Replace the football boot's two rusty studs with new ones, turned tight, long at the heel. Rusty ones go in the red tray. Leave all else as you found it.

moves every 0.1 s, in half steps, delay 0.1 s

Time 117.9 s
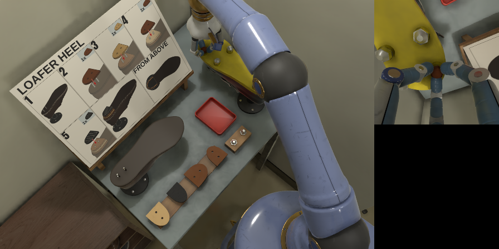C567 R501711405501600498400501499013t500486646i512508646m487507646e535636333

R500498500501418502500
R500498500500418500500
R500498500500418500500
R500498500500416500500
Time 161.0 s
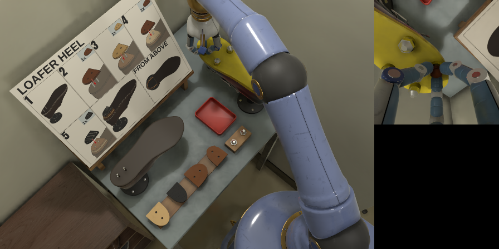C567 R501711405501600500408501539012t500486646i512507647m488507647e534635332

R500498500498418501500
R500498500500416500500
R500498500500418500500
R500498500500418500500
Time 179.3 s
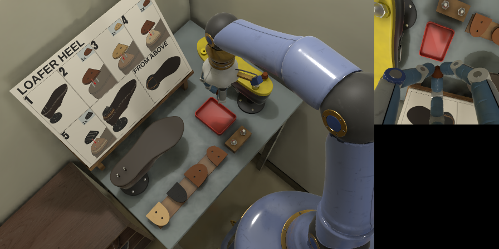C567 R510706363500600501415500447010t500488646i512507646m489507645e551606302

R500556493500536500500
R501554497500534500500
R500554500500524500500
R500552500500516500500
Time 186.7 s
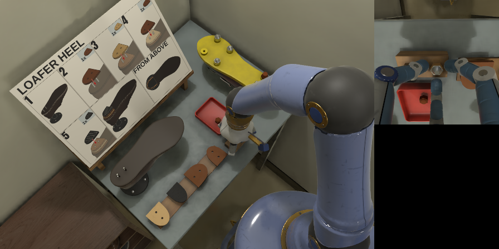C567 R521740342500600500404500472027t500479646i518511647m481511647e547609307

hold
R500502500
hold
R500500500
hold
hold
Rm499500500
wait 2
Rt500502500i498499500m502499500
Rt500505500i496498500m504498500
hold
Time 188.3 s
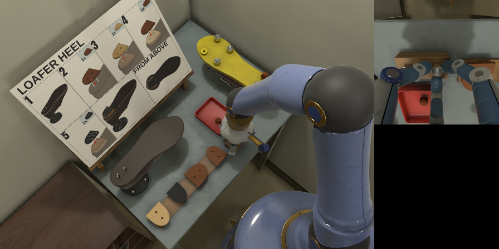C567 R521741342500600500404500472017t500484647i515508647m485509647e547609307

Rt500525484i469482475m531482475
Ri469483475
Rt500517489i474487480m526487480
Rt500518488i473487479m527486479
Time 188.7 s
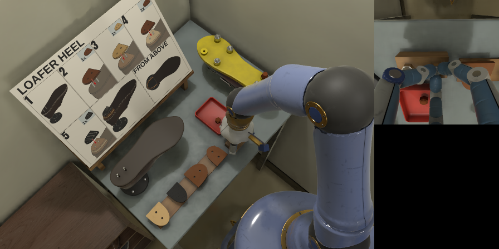C567 R521740342500600500404500472006t500490643i511504644m489505644e547609307

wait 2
R500502500
R502500499
R503498501
R503496501
hold
Rt500517489i474487480m526487480
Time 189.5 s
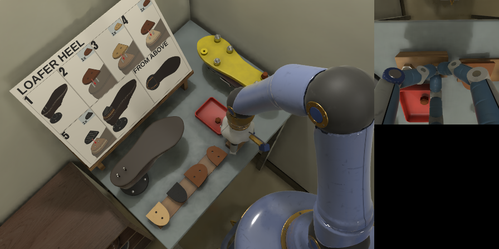C567 R522740342500600500404500472006t500490643i511504644m489505644e548608306

hold
hold
R500496500i474488481m524487481
R497492499t500516490
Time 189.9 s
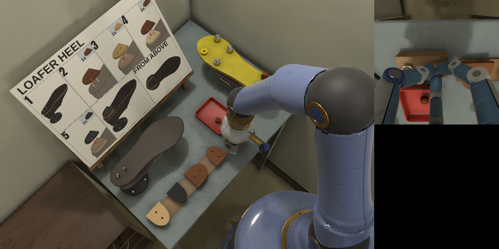C567 R522740342500600500404500472006t500490643i511504644m490505644e548608306

R497490499
R500492500i475488481m524487482
R501492502
R500494500
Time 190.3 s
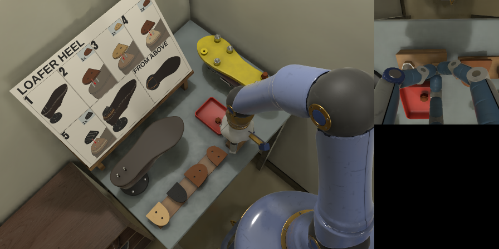C567 R521738342500600500404500472006t500490643i511504644m490505644e548607305

R500496500t500515490i476489482m523488482
hold
Rt500515491i476489483m522488483
hold
hold
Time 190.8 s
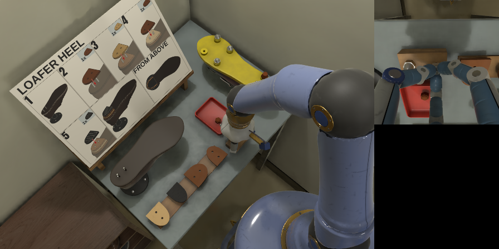C567 R521737342500600500404500472006t500490643i511503644m490505644e548607304

hold
hold
Rt500514491
Ri477490484m522489484
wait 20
R500490500
R500480500
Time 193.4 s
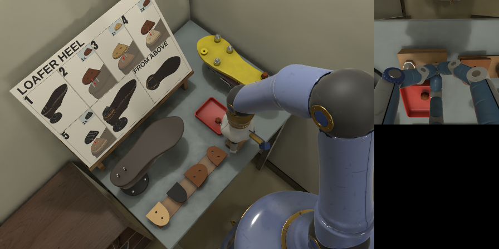C567 R521737342500600500404500472006t500490643i511504644m490505644e549607304

R500474500
R500472500
R498468501
R499464503
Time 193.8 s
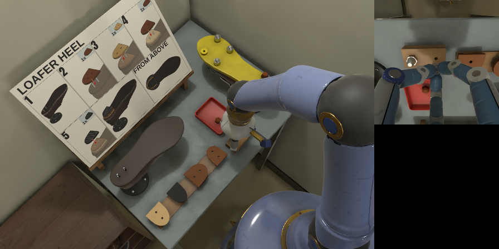C567 R521731342500600500404500472006t500490643i512504645m490505644e551605300

R499462505
R496462509
R494460513
R493456519
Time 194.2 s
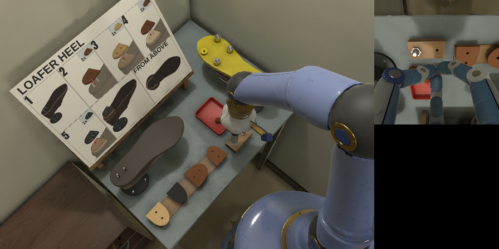C567 R521723343500600500404500472006t500490643i512503645m490505644e553603295

R490456522498492501500
R488458526498482501500
R486460532498478501500
R486460534500478500500
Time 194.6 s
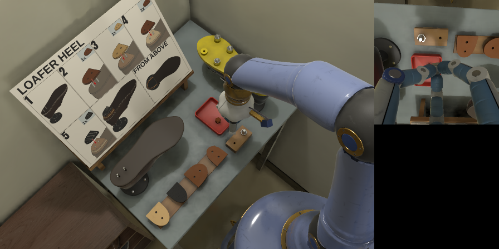C567 R519715348499600500407499464006t500491643i512503645m491506644e554602294

R484460535500478500500
R482460536498478501500
R482462539498478501500
R481464542498478501500
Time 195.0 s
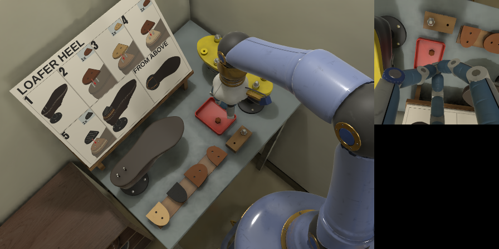C567 R515705356499600498415498448003t500492643i512502644m494506643e553603297

R480468545501478502500t500512493m516488487
R482472548501478502500t500508497i485495491m511492492
R482476551500478500500i484495491
R481482554498478501500t500508496i484495490
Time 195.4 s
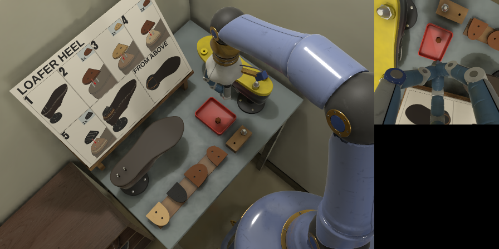C567 R511699366499600498424498435000t500494642i508501643m496505642e552606304

R481488554498478501500t500503498i491498495m505495496
R484492554500478500500t500501500i493500497m503496498
R484496554501478502500t500499500i495501498m501497499
R485498556501476502500
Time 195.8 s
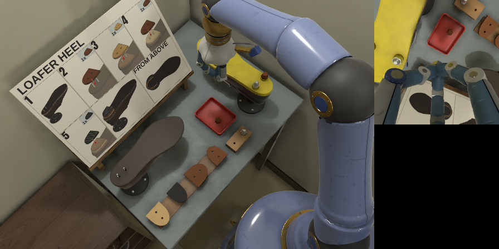C567 R507697377499600496436497423000t500493643i508501643m495505643e549612313

R485500556500478500500t500500501i496501499m501497500
R486500553500478500500t500500501i497501499m500498500
R485500552500478500500t500499501i498502500m499499501
R488500549501478502500i499502500
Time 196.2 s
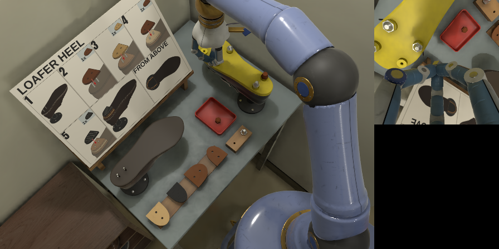C567 R504697387500600496447496415000t500491644i508502644m494504644e547618321

R488500549500478500500t500498501i500502501m498500501
R487500548500478500500t500495503i505504503m494503503
R501500497500500500500t500496502
Ri504503502m496502502
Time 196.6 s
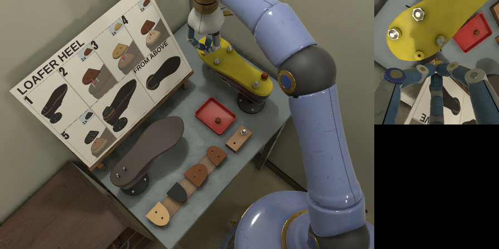C567 R502698396500600494459495409009t500487646i511506646m489506646e544627329

Rt500499500
hold
hold
hold
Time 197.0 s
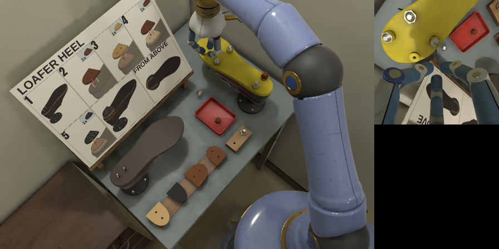C567 R503697394500600495456496410012t500486646i512507647m488507647e545625327

hold
hold
hold
hold
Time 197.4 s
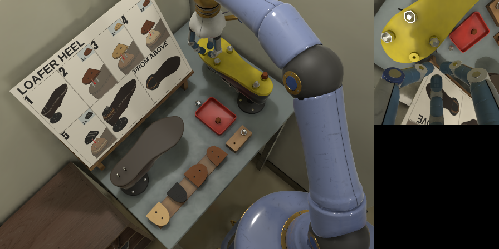C567 R503697394500600495456496410012t500486646i512507647m488507647e545625327

R500500496500516500500t500495500i504502500m496503500
R499500491500532500500t500489500i509505500m491505500
R497500488502540499500t500485500i513508500m486508500
R496500486502540499500t500484500i514508500m485508500
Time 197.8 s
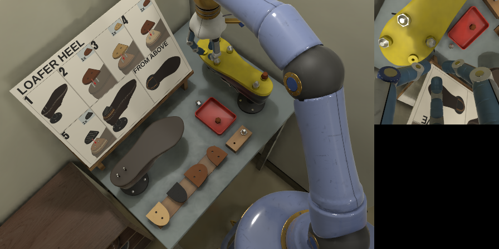C567 R503697392499600495444496417024t500479647i517510647m483510647e545624326

R497502483500540500500
R500502484500538500500
R497502483502538499500
R496502482502538499500
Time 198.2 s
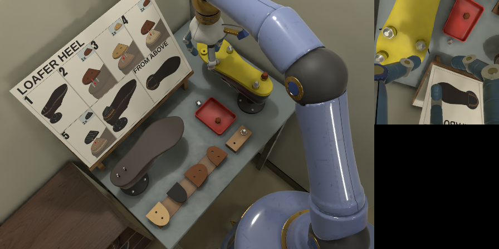C567 R502698389499600497420497440051t500466647i529516647m471517647e544620322

R496502479500538500500
R498502478500538500500
R498500478500538500500
R497502476502538499500
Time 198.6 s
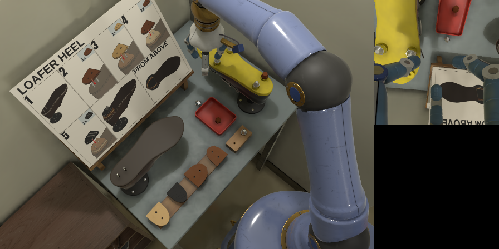C567 R501699385498600498408497461052t500466647i529517647m470517647e544618319

R497504476502538499500
R495506473500540500500
R496506474500540500500
R497510476499538498500
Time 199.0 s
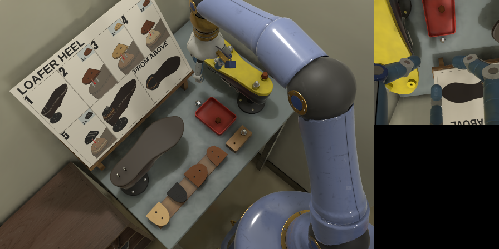C567 R501700379498600499400498492052t500466647i529517647m470517647e543614313

R497514476499538498500
R498518478499538498500
R497518480500538500500
R496522486500538500500
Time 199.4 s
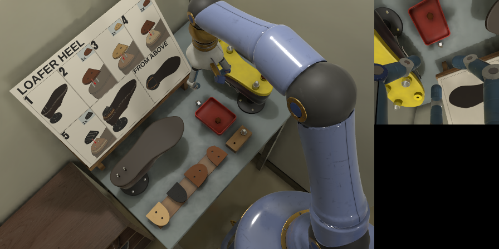C567 R500703375498600500402498520052t500466647i529517647m470517647e542612310

R497526490499538498500
R499528494501540497500
R497528495502538499500
R496528498500538500500
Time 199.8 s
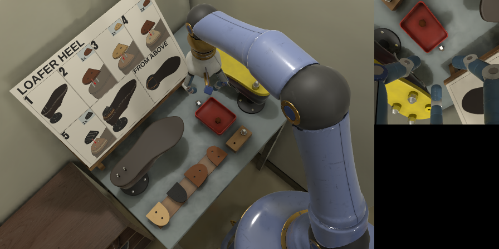C567 R500709373499600500411499547052t500466647i529517647m470517647e539613310

R498530501500538500500
R501530502499538498500
R502530499500526500500
R500530500500514500500
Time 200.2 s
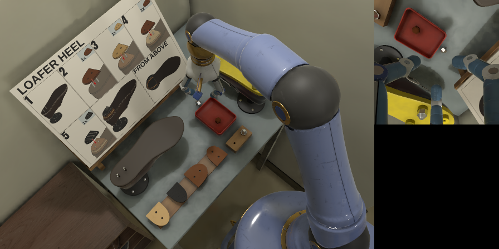C567 R500715373500600500426500567052t500466647i529517647m470517647e536615311

R500528500
R498528501
R497528499
R499528498
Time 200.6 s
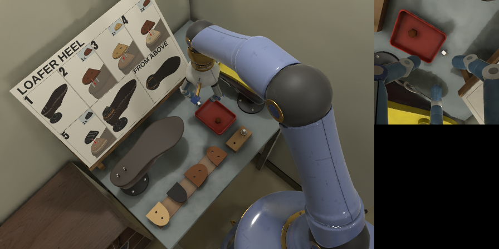C567 R500721373500600500427500568052t500466647i529517647m470517647e535617313

R499528498
R498528501
R499526503
R501526502
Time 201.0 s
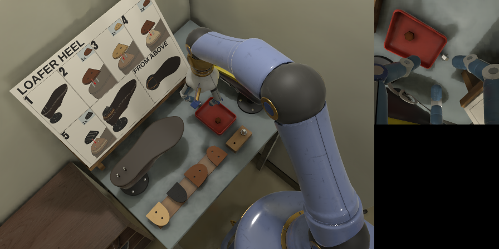C567 R499727373500600500427500568052t500466647i529517647m470517647e534618315

R501524502
R499524503
R500522500
R500520500
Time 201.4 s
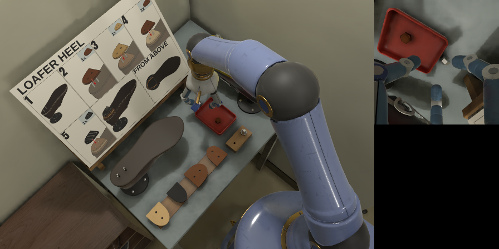C567 R499733374500600500427500568052t500466647i529517647m470517647e532621317

R500520500
R498520501
R500520500
R500518500
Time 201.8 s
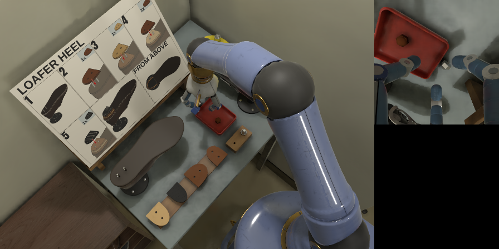C567 R499737374500600500427500568052t500466647i529517647m470517647e531623319

R500516500
R500514500
R500512500
R500512500
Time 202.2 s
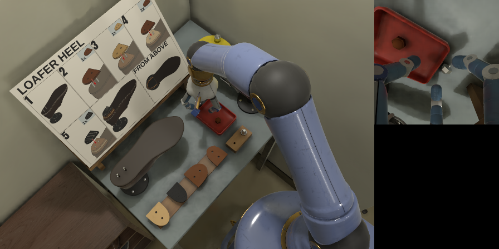C567 R499740374500600500427500568052t500466647i529517647m470517647e531624320

hold
hold
hold
R500502500
R500506500
